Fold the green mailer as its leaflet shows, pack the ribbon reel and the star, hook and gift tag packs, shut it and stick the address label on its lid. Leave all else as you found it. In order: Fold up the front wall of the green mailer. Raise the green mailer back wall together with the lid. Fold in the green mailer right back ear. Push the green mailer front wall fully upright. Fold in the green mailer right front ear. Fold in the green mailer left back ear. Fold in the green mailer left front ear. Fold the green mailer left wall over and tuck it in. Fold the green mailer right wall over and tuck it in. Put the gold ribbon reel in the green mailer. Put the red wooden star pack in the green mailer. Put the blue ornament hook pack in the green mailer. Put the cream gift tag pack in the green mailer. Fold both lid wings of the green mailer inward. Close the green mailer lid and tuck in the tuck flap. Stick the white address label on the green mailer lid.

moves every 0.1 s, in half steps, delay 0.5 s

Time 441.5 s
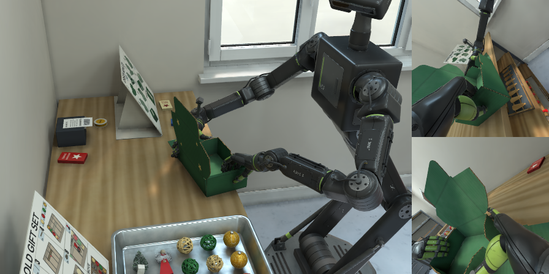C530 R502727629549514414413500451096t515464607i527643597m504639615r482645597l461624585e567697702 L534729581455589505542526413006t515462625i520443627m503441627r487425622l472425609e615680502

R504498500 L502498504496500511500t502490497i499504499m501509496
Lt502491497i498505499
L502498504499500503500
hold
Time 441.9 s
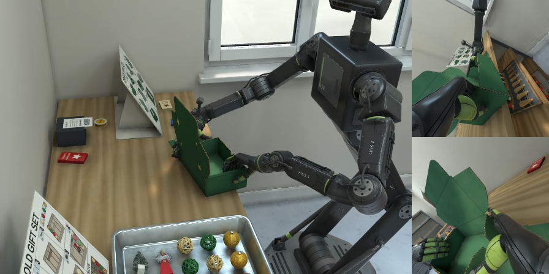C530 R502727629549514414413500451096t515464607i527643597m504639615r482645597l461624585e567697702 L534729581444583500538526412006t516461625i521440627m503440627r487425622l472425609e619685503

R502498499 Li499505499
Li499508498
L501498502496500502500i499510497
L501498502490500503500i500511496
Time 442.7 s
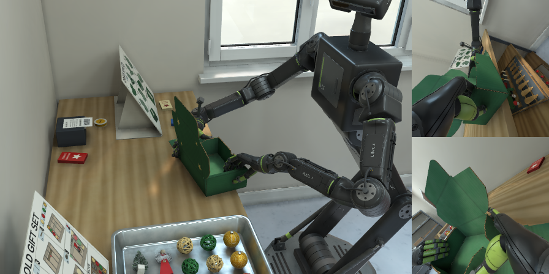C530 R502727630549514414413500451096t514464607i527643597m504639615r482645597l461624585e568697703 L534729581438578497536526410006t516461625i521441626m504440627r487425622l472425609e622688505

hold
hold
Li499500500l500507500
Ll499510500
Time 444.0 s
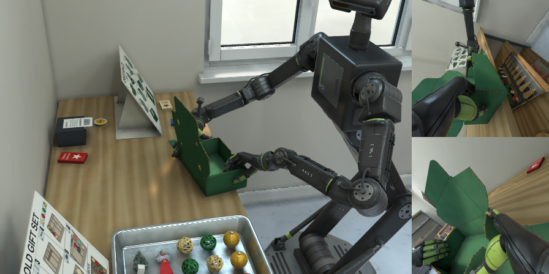C530 R502727630548514414413500451096t514464608i527643597m504639615r482645597l461624585e568697703 L534729581437577491536519409006t516462625i520441625m503441627r487425622l472440609e620689506

L504506498503498496500i500501500
L504510498502500495500l501503499
L505512497i500502499l502504498
L505514497502500495500i500504498l503506498
L505516497t503489497l504507498
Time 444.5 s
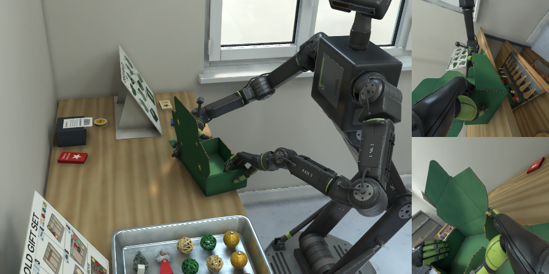C530 R502727630548514414413500451096t514464608i527643597m504639615r482645597l461624585e568697703 L534729581436577491536519409006t517462625i521442626m503441627r487425622l473444608e620689506

L506518495503498492500i500505498l505507498
L506522495
L506524495503498492500
hold
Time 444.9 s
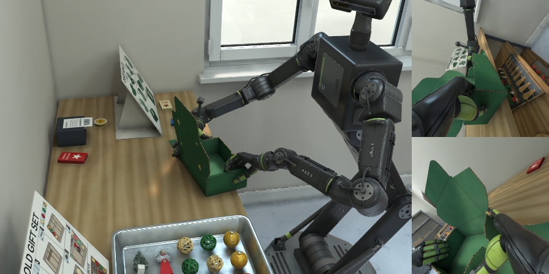C530 R502726630548514414413500451096t515464608i527643597m504639615r482645597l461624585e568697703 L534729581437577492536519409006t515462625i521442626m503441627r487425622l471444608e620688506

hold
hold
R503498501 L505526493502498490500
R504498503 L507528492
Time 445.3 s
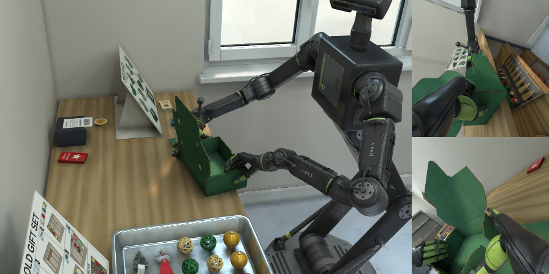C530 R503726630548514414413500451096t515465608i527643597m504639615r482645597l462624585e568697703 L534729581438578492536520409006t515463625i521443625m503442626r487425622l471445608e620688505

R505500502
R505500502 L507530492504496489500i499500501
Rl500499500 L507532492i499501501
L507534492l506503499
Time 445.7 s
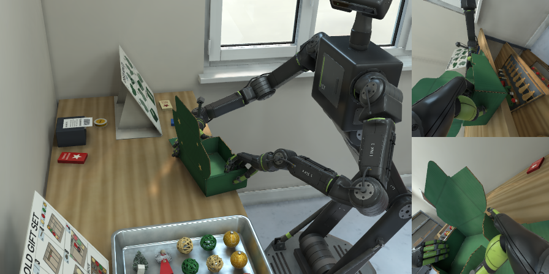C530 R503726630548514414413500451096t515465608i527643597m504639615r482645597l462624585e568697703 L534729582438578493536520409006t514463625i521443625m503442626r487425622l470445608e620688505

Rm501498501l499499500 L507534492503498487500i500503500l506504499
L507534492i500503499
Rm501497502l499500500 Li501500499
Rl500498503
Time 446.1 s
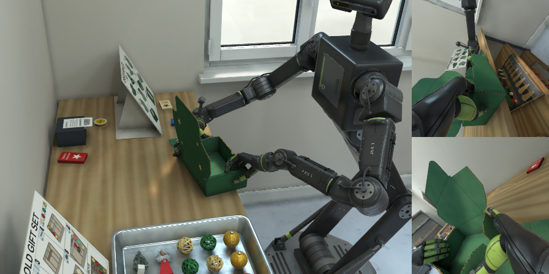C530 R504726630548514413413500451096t515465608i527643597m504639615r482645597l462624585e569697704 L534729582438579493536520409006t513463625i521443625m503442626r487425622l469445608e620688505

Rl500496506
Li500502499
Rl500497504 Li499504499
Rm501499501l500501498 Li499505499
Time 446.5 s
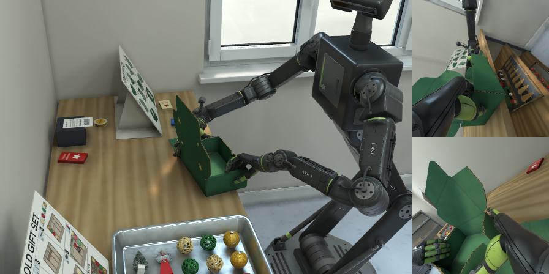C530 R504726630548514413413500451096t515465608i527643597m504638615r482645597l462623585e569697704 L535730582439579494535521409006t512463625i521442627m503442626r487425622l467444609e620687505

R498500501l499505494 Li499506499
R491498509m501500501l500504494 L503530492i499506498l507502499
R483496520l499504494 L503526492i500507497
R475494535m500501500 L503524492
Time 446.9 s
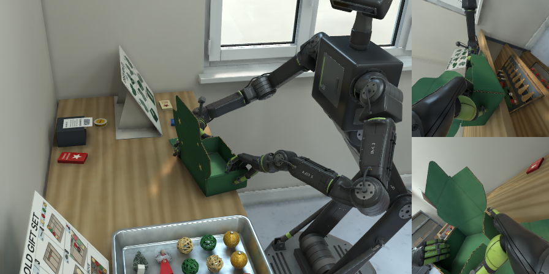C530 R504726630548514413413500451096t515465608i527643597m504638616r482645597l462620589e569697704 L535730582439579494535521409006t512462625i521442626m503442626r487425622l467444609e620687505

R472490547500496500500m499501499l499500500 L503520492
R473484554502492504500m499501498l500499502 L501516493
R480480555502490508500m499501498 L499514494
R489476555503488510500 L499512494
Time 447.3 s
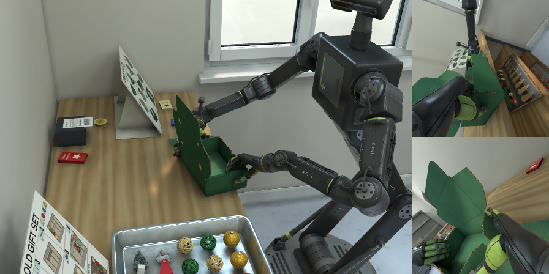C530 R503726631548514414413500451096t515465608i527643597m505638616r482645597l462623586e568697704 L535730582439579494535521409006t512463625i521443626m503442626r487425622l467444609e620688505

R497472553503486510500 L499510494
R502474544502488508500
R504478530501492506500 L502510495
R503486514
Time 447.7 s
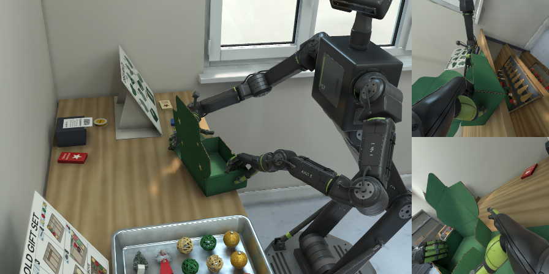C530 R498724641550515415414499449096t515465608i527643597m504639616r482645597l461624583e563693702 L535730582440580494536520409006t513463625i521443625m503442626r487425622l468443608e620687505

hold
hold
hold
hold
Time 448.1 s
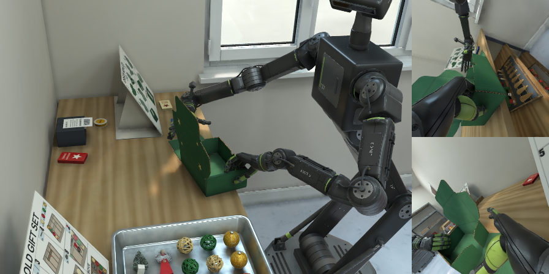C530 R496719653556520420419494442096t515465608i527643597m504640614r482645597l462624584e557686701 L534730582441580494536520409006t514463626i521443625m504442626r487425622l469443608e619687505

hold
R501500497
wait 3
R505494502501496506500t500507506i494469523m500455511r505461524l510492509 Lt502485495i499505498r500513500l504498501
R509492509503492514500t500512509 Lt504474489i499511496m501508496r500524500l504499501
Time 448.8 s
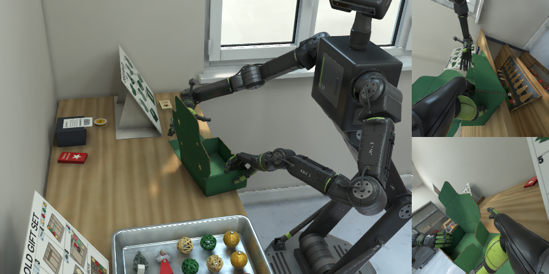C530 R497718655557521421420493440096t515465608i527643597m504640614r482645597l462624584e556685702 L534730582441581494537520409006t514463626i521443625m504442626r487425622l469443608e619687505

R513490518506490521500i496472519r504466518 Lt505465483i499516493m501511495
R516490523507488528500t500508505i499483509m500489500r501483504l502491508 L502510495i499517493m501512494l504501500
R517490525506488530500i500488506m500489500r500489501l501490508 Lr502511496
R518490522506486530500t500504502i500488504m500495500r500488500l500489508 Lr502512495
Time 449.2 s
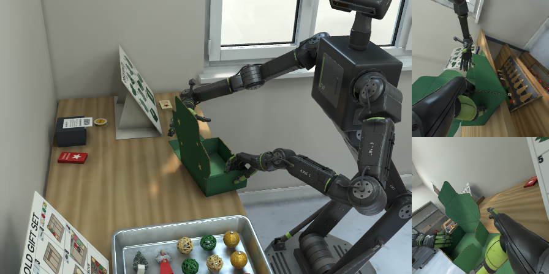C530 R496718654557521421420493440096t515465608i527643597m504640614r482645597l462624584e556685701 L534730582441581494537520409006t514463626i521443625m504442626r487425622l469443608e619687505

R519492520506486530500t500508504i500490502m500495500r500488500l500490506 L499510494t506466484
R519492520505486529500t500510505i500487500m500497500r500489500l500490506e511490530 L499510494502500495500
R519494520507486528500t500513505i500489500r500495500l500494504 L497508495502504495500
R521496519506486530500t500513503i500490500r500497500 L495506494500506496500
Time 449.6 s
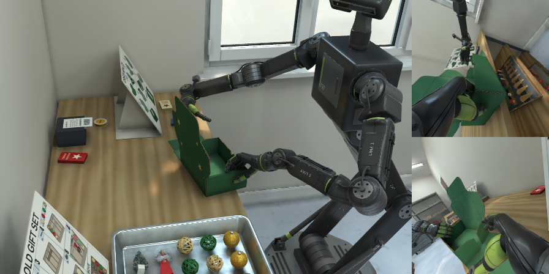C530 R499717659559534427428482433096t515478618i521608623m504594625r487602622l471613596e557684705 L534730582441581494536520409004t513462625i521443625m504442626r486440625l469443609e619687505

R522498516506486530500t500511501i500496500l501492503 L489506492500510496500
R522498516505488529500t500512500i500497500 L487506493502512495500
R521496519499490530500t500511500l500494502 L487506491503514496500e468458489
R522498521494492532500t500504501i500497500m500498500l499498500 L487506491501516497500
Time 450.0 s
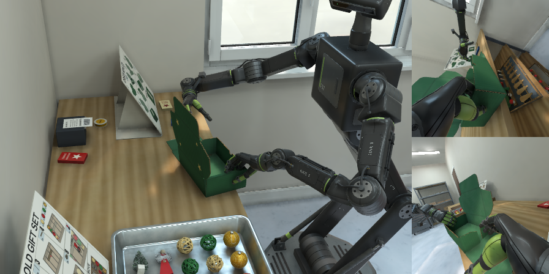C530 R503717664556551435440471425089t515486622i521592626m504587625r487588622l472600605e559682711 L534730582441581495535520409004t513462625i521443625m504442626r486441624l469444608e619686505

R522498521491494531500t501517500i500490499m500494499 L484506490501516497500i499519492m500510495r501508497
R523502520491494531500t500505500i500498500m500499500 L484504490501516497500
R523504520489492532500t501519498i500493500m500496500 L487504491501516497500t504468484i498520491r501506497l499501500
R523506520488492530500t500494499i500507500m500503500l499504499 L487506491500514500500t503467484l501500500
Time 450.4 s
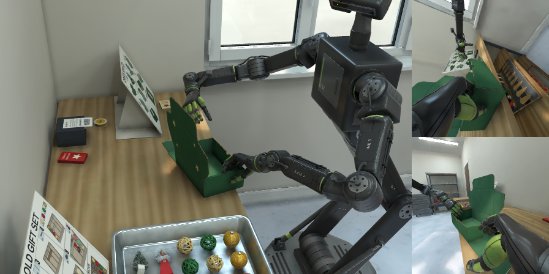C530 R507717668549565442456462419069t515502624i521586626m504586625r487586622l473589609e563681717 L531730581442581500528519406004t514461625i521442626m504442626r487443624l469445608e615682503

R524508517490492530500m500503500 L488506490500510500500e468458503
R526508516491494531500l499504499 L492504493500508500500l501501500
R527510518491494531500i500502500l499503499 L496502496
R526514516490492530500 L499502498500504500500
